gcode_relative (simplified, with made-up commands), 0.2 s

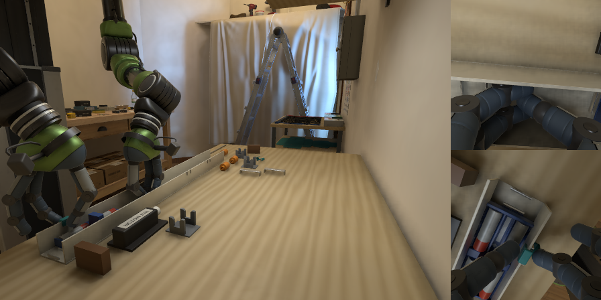R 392 -241 43, 0 0 -100, -83 -55 1, 28, tips 0 -14 146, 12 49 147, -12 13 146. L 415 -66 16, 0 -1 -100, 2 -100 1, 0, tips 0 0 142, 12 -2 144, -12 1 144. Base. Camera 781 -494 246, -37 90 -22, 93 38 0

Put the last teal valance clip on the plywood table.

T1 G91 G1 X0.0 Y0.0 Z0.0 A0.0 B0.0 C0.0 S6.7
T1 M100 (thumb) 0.0 7.2 -2.4
T1 M100 (middle) 0.0 -6.6 -2.0
T2 G91 G1 X0.0 Y0.0 Z0.0 A0.0 B0.0 C0.0 S0.5
